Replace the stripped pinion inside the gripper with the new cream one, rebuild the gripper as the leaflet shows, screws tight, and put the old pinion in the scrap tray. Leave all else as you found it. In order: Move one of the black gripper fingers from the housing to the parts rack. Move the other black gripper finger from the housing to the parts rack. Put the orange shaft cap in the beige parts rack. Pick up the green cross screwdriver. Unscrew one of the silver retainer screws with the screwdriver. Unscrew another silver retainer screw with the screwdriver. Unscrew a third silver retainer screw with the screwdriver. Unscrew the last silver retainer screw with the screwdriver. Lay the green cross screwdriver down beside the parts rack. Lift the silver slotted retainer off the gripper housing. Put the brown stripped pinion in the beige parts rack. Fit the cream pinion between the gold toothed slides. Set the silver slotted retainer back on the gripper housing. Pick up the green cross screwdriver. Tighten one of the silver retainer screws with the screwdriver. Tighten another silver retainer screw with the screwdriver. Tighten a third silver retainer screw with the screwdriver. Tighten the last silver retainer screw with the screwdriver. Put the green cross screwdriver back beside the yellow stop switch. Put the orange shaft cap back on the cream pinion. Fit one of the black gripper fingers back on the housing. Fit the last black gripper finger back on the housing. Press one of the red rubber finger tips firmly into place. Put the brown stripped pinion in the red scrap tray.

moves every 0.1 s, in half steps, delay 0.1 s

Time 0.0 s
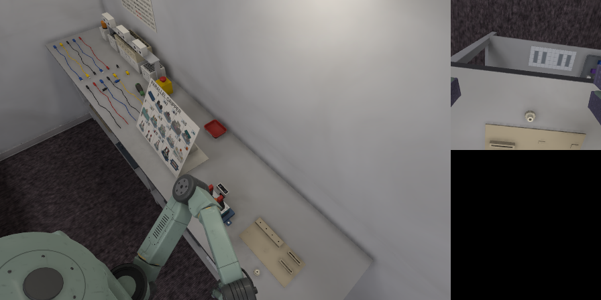C554 R512735269500600500426500567120e477696349

hold
R500494500
R500482500e500482500
R500464500e500464500
R500450500e500452500
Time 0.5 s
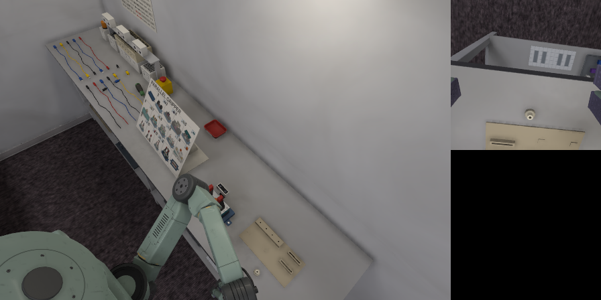C554 R512732269500600500426500567120e477695349

R500448500e501452498
R500450500e501452498
R500456500e500454500
R500472500e499464502
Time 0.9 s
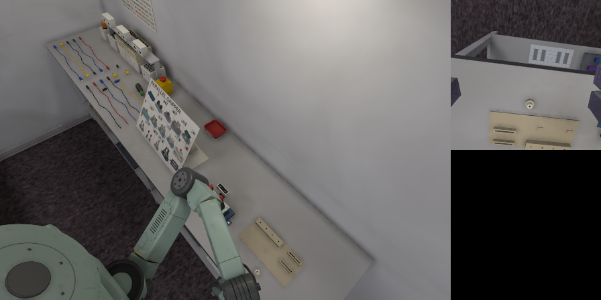C554 R512721269500600500426500567120e477685349

hold
hold
hold
hold
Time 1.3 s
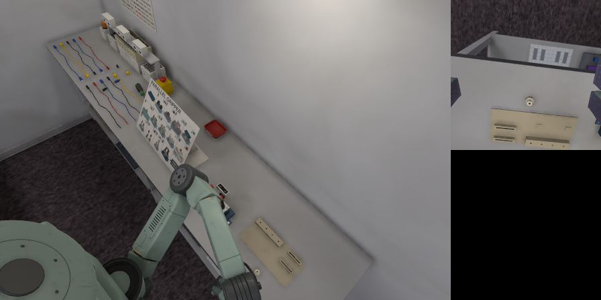C554 R512719269500600500426500567120e477681349

hold
B501501500
B503506500
B508514500
B513523500
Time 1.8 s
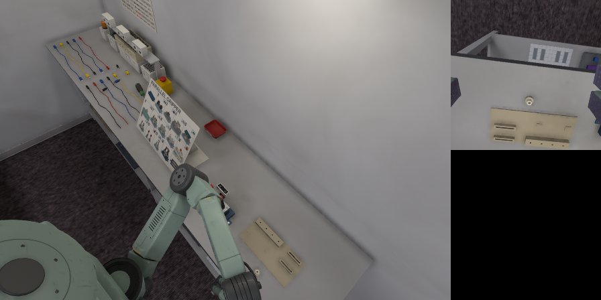C554 R512719270500600500426500567120e476681350

B517530500
B519535500
B521538500
B522540499
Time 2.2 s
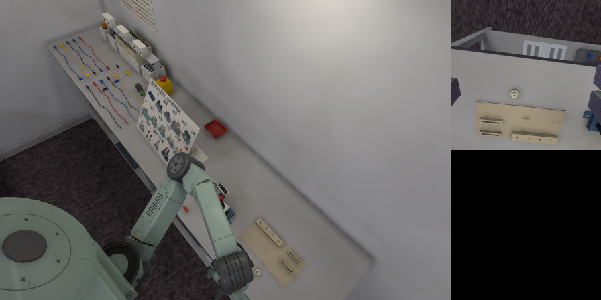C554 R508719283500600500426500567120e472680362

B521538499
B519535500
B517530500
B514524500
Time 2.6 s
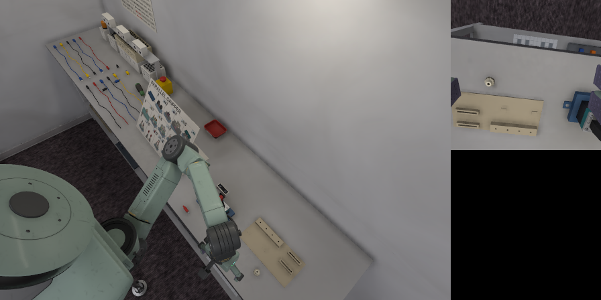C554 R502719300500600500426500567120e466681380

B510516500
B505508500
hold
hold
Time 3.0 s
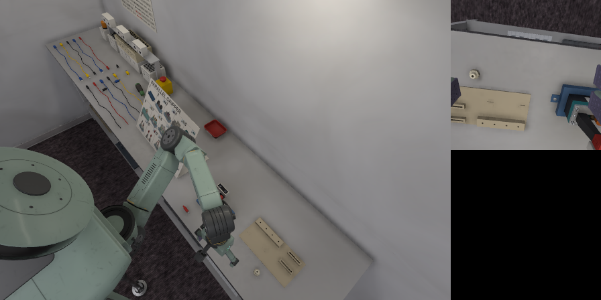C554 R499719309500600500426500567120e464681388

hold
hold
R500492500
R500484503500496500500
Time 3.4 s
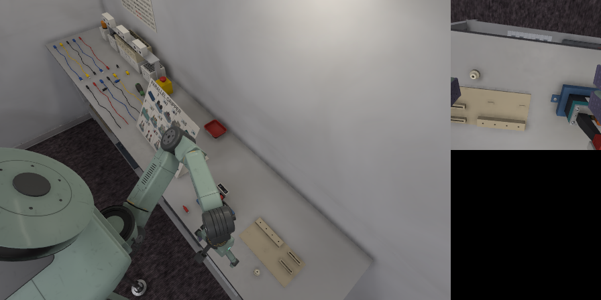C554 R500719308500600500426500567120e464681388

R504484508500490500500
R508490516500482500500
R512494524500472500500
R513494529500464500500
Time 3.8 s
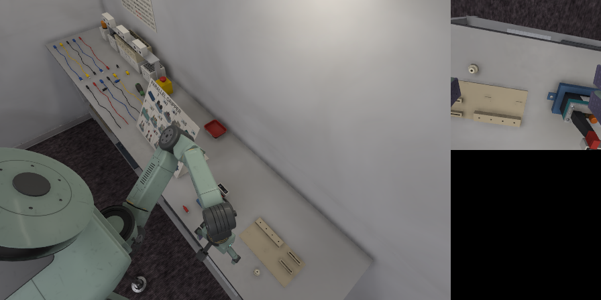C554 R500716310500600500422500562120e462679388

R515496533500460500500
R516498532500462500500
R516498532500462500500
R516498532500460500500
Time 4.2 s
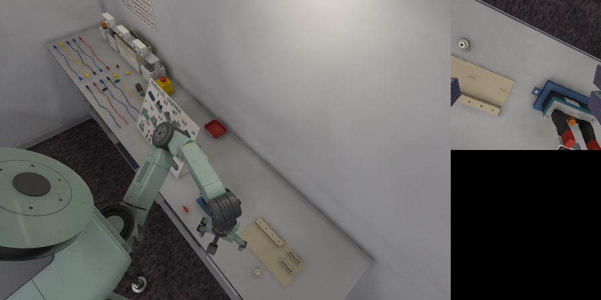C554 R504715316500600500408500539120e456677390

R516500532500460500500
R517500535501460498500
R515500533501462498500e491508509
R516500532500462500500e500518510
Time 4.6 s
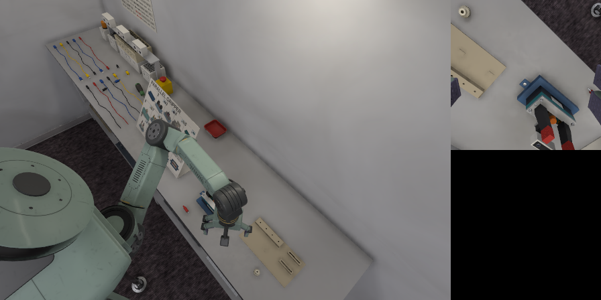C554 R507715323500600500401500511120e451674391

R516500532500460500500e494508505
R516500532502460501500
R516498532500460500500
R516500532500462500500
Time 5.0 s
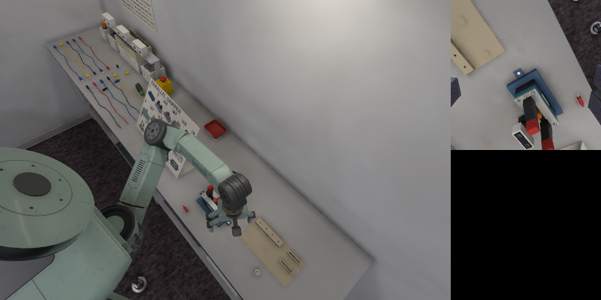C554 R511715330500600500402500482120e449676393

R515500533501462498500e486496502
R515500533501462498500e499514509
R516500532500462500500e501514508
R516500529500464500500e496502502
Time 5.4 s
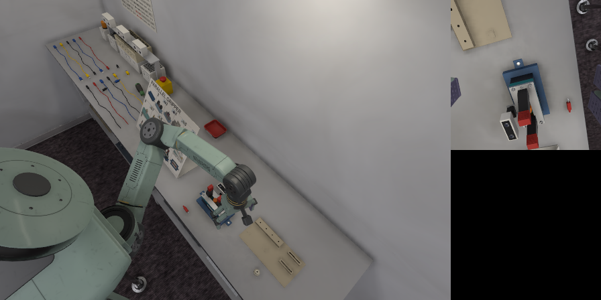C554 R514715337500600500411500455120e447676393

R512500524502470501500
R507500518501480498500
R503500510501490498500
hold
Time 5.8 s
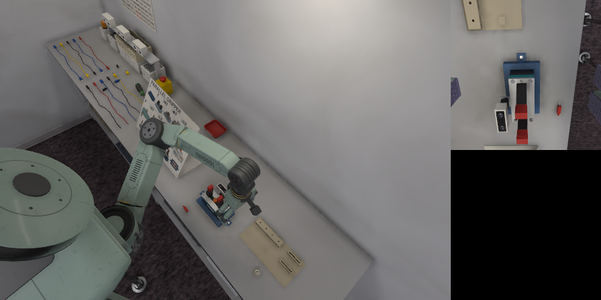C554 R517715342500600500422500437120e446676394

hold
hold
R487500518500500500478
R472500539500500500460
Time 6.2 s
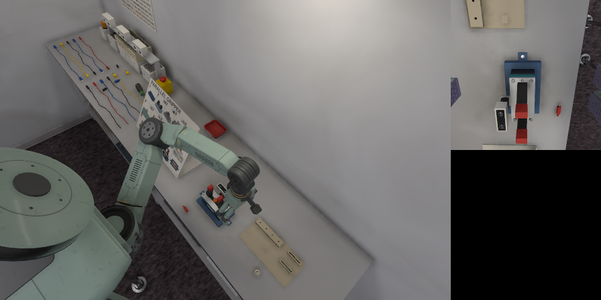C554 R517715342500600500423500436120e446675394

R460500555500500500460
R456504564499500502460
R459512559499500502460
R466522550500500500460
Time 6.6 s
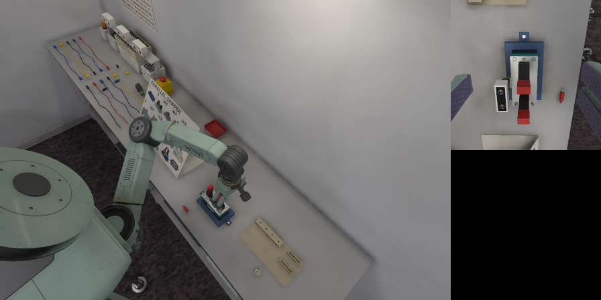C554 R508716354500600500424500436098e435679398

R475534534500500500460
R482546524502500501460
R491560513502500501460
R496570505500500500468
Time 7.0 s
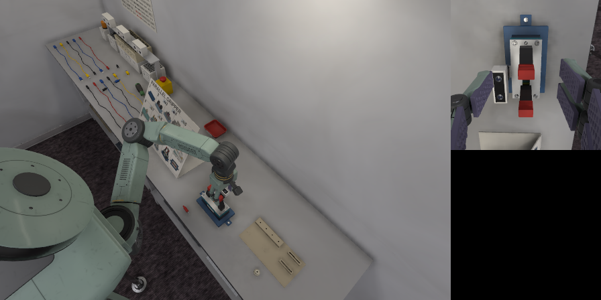C554 R504724361500600500423500436061e427685402

R499564502
R500548500
R500528500
hold
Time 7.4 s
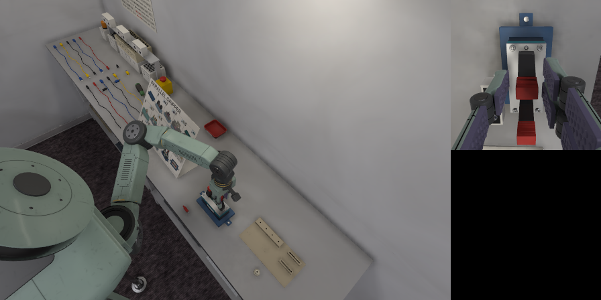C554 R503736361500600500423500436034e425691404

R500500500
hold
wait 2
R498518499
R497536498
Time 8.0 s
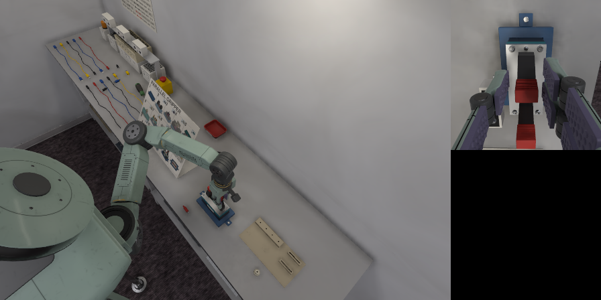C554 R503736361500600500423500436034e425692404

R498548499
R500550500
R500546500
R500536500
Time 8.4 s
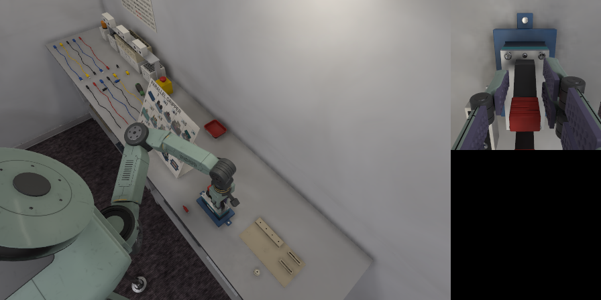C554 R503746361500600500423500436034e425696405

R500520500
R500506500
hold
R500500500500500500466
hold
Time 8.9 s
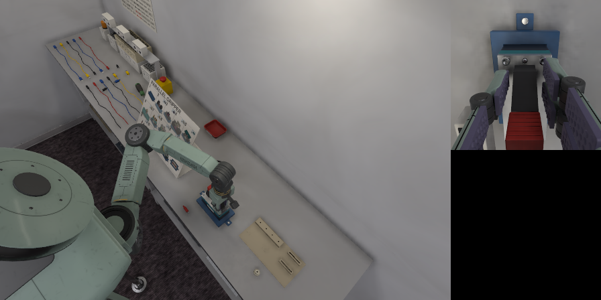C554 R503750361500600500423500436034e425698406

hold
hold
hold
hold
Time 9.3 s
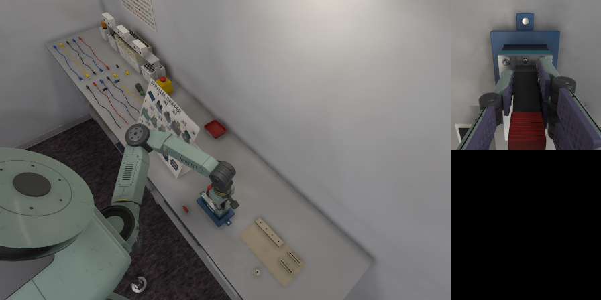C554 R503750361500600500423500436022e425698406

hold
hold
hold
hold
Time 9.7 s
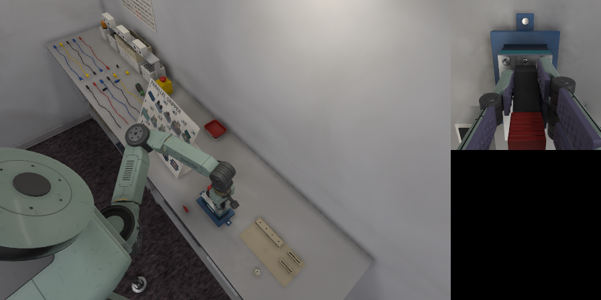C554 R503750361500600500423500436021e425698406

R498500499502492501500
R498500499502484501500
R500498500500480500500
R498498499499480502500
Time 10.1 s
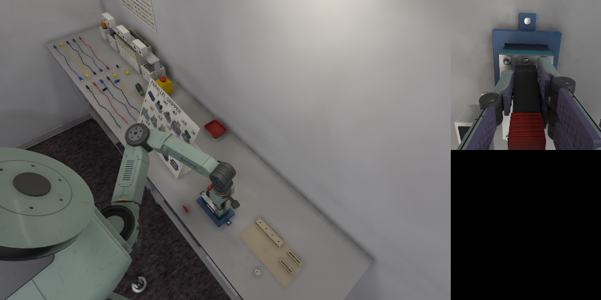C554 R503750361500600501428500431021e425697406

R498498499499498502500
R498496499499512502500
R498492499500516500500
R500490500500514500500
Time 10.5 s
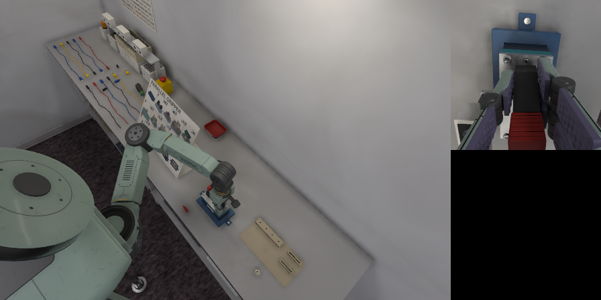C554 R503749361500600500427500432021e425697405

R500494500500508500500
hold
hold
R500484500
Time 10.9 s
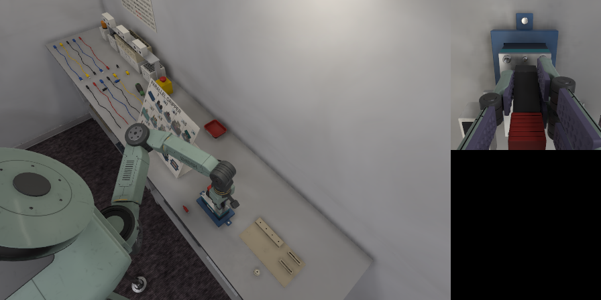C554 R503748361500600500424500435021e425697405

R501470498
R508468493
R517476483
R537482463
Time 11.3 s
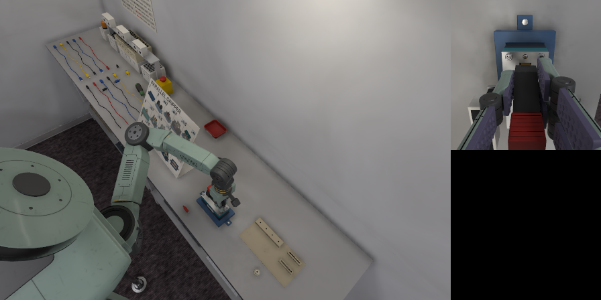C554 R504743360500600500424500435021e426695405

R554486443
R567492428
R572496421
R574500418
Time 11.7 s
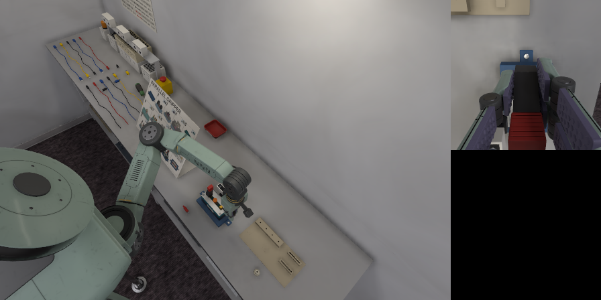C554 R516741348499600500424500435021e441690401

R577500418
R578500416
R578500416
R576500419
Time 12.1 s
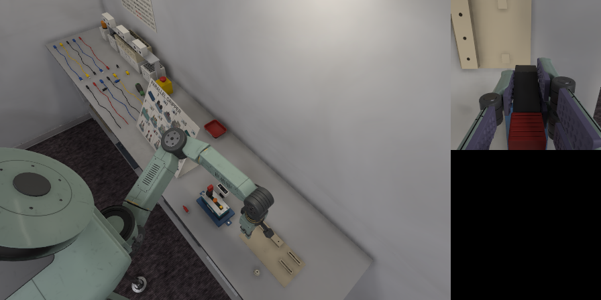C554 R531741330499600500424499435021e462687392

R575502421
R569504426
R565506431500502497500
R559514436
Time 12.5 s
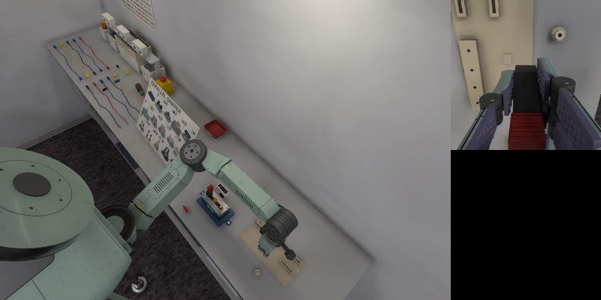C554 R546741314499600500424499435021e480686378

R554526443
R542538456
R528548471
R515556486
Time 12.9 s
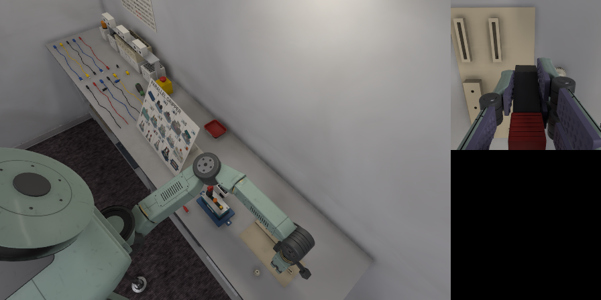C554 R556747303499600500423500436021e491689367

R506562495
R501566498
R500566500
R499554502
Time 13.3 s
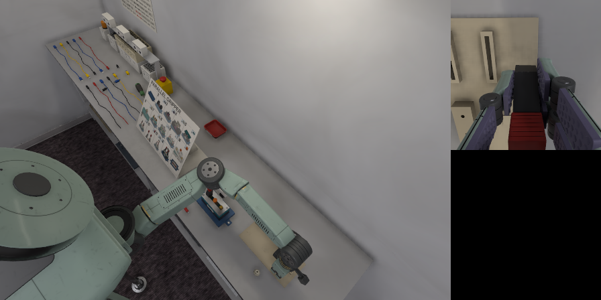C554 R557760302500600500423500436021e494695366

R500534500
R500516500
R500504500
R500502500
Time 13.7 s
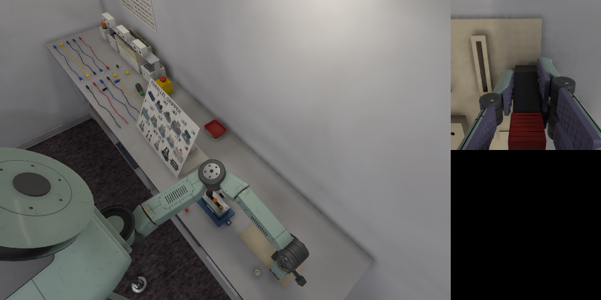C554 R557767302500600500423500436021e495699367

hold
R500502500500500500512
hold
hold
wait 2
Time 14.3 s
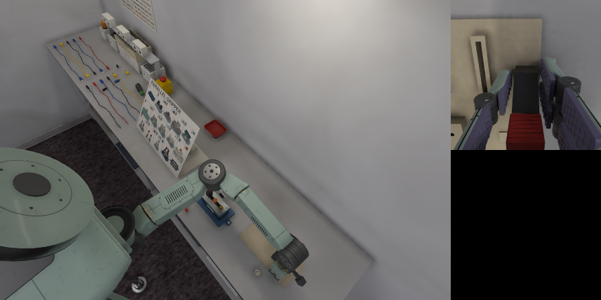C554 R557767302500600500423500436032e495699367

hold
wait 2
R500476500
R500450500
R500422500
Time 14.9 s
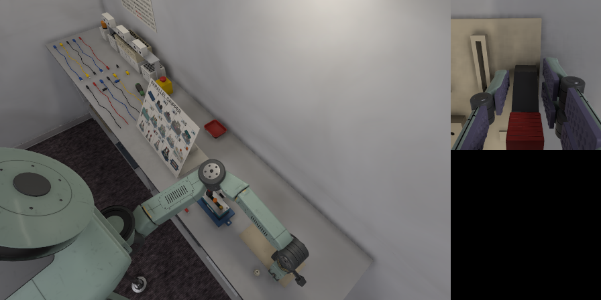C554 R557765302500600500423500436033e495699367

R500406500
R498400503
R495406506
R487418515
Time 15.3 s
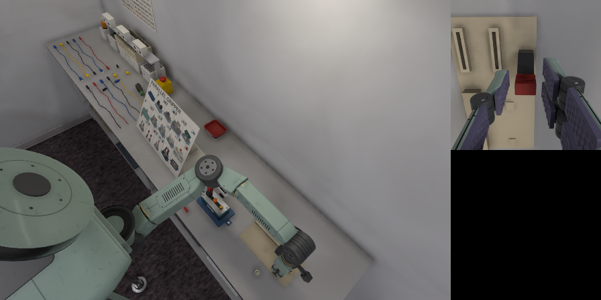C554 R557747302500600500423500436033e493690365

R478430524
R467444538
R459458547
R448474558e451494553
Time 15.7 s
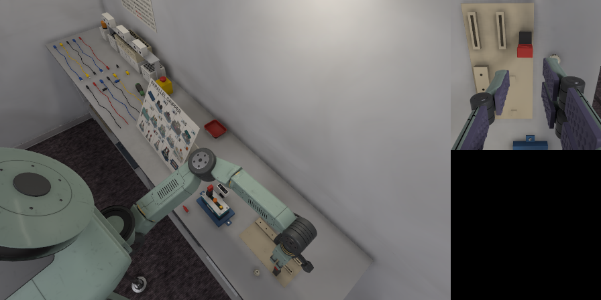C554 R553731307501600500423500436033e487683368

R439484567
R433494575
R427500580
R426502582
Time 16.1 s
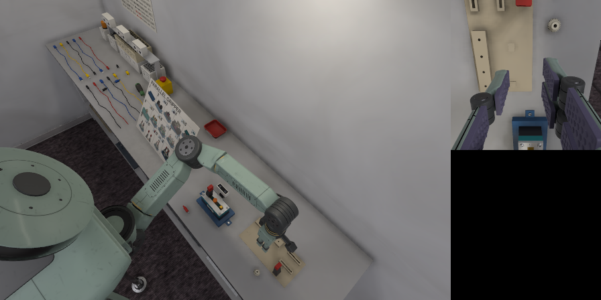C554 R541727320501600500423501436033e475682381

R427500580
R427500580
R427502580
R426502582
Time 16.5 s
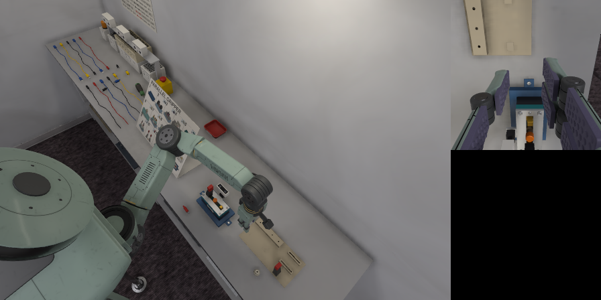C554 R526727337501600500423501436033e456683393

R427500580
R426500582
R424502583
R424502583e390500509
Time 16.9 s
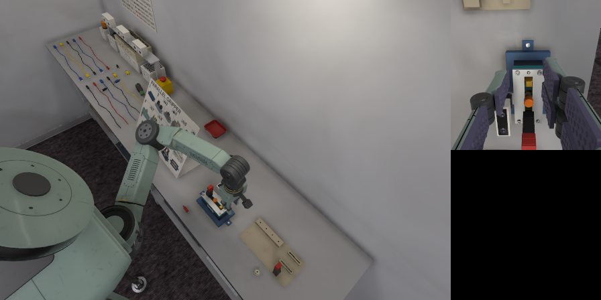C554 R510727354501600500423501436033e436688402

R428502581e391496500
R434506573e407508499
R444512563e422508495
R461518543e443496490
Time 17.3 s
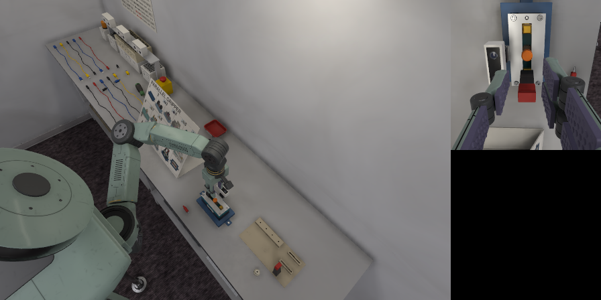C554 R495728371501600500423501436033e414689403

R478520524e463490490
R491526509e485500497
R498530503e496510502
R500522500e499508502
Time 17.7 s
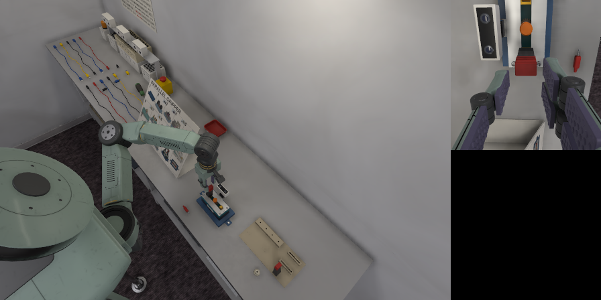C554 R490732377500600500423500436033e405689402

hold
hold
hold
R499520502
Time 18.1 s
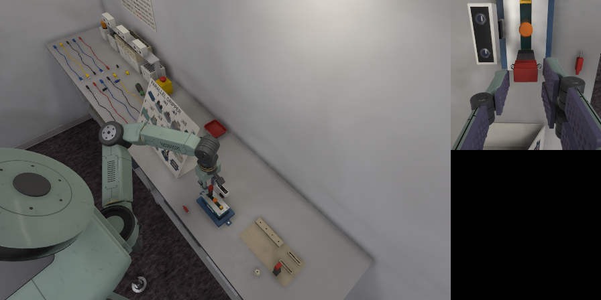C554 R490735377500600500423500436033e405690402

R497538500
R498552499
R498554499
R500548500
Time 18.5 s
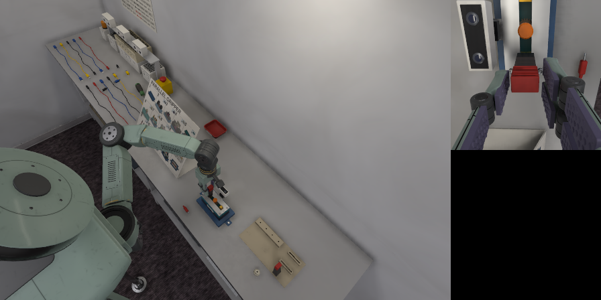C554 R490742377500600500423500436033e404693403

R500540500
R500524500
hold
hold
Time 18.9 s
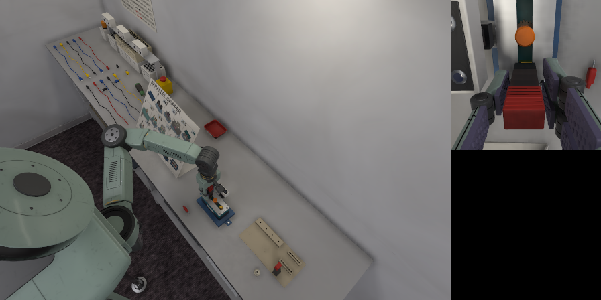C554 R490750377500600500423500436033e404697404

R500498500500498500466
hold
hold
hold
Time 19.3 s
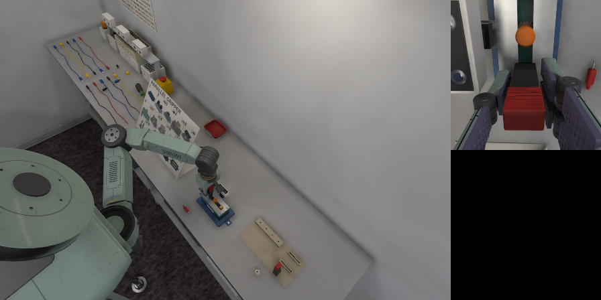C554 R490750377500600500424500435026e404697404

hold
hold
hold
hold
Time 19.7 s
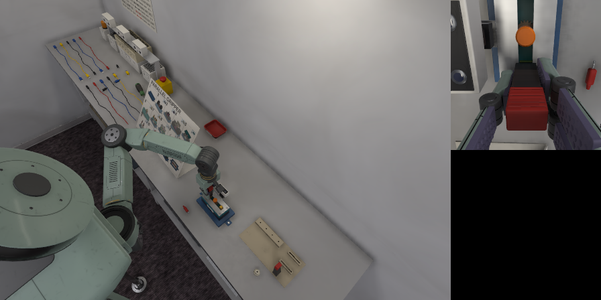C554 R490750377500600500424500435021e404697404

hold
hold
R500500500500494500500
R500500500500486500500
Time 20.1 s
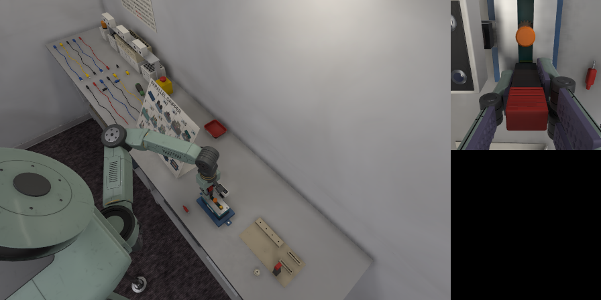C554 R490750377500600500424500435021e404697404

R500500500500480500500
R500498500500480500500
R500498500500498500500
R500496500500512500500
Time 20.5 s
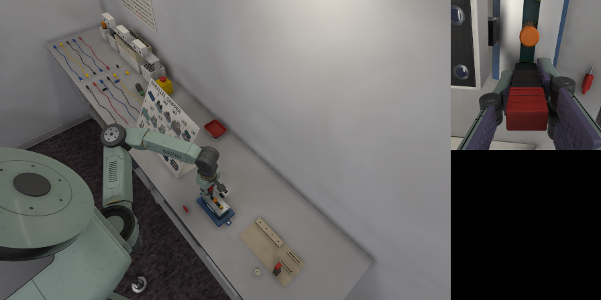C554 R490750377500600500431500428021e403696403

R500492500500516500500
R500492500500514500500
R500494500500508500500
hold
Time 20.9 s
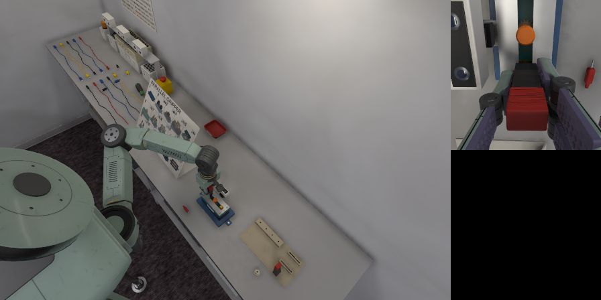C554 R490748377500600500424500435021e404696404

hold
hold
R501476498
R501452498
R501440498
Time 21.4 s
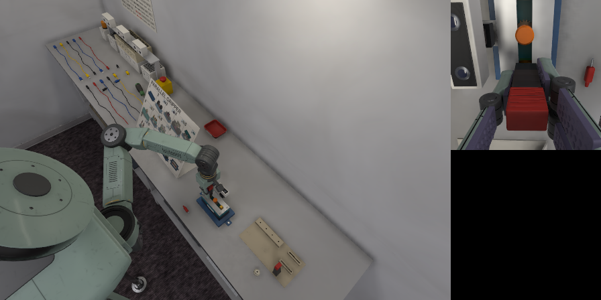C554 R490747377500600500424500435021e404695403

R502444497
R512452487
R523460475
R541468458
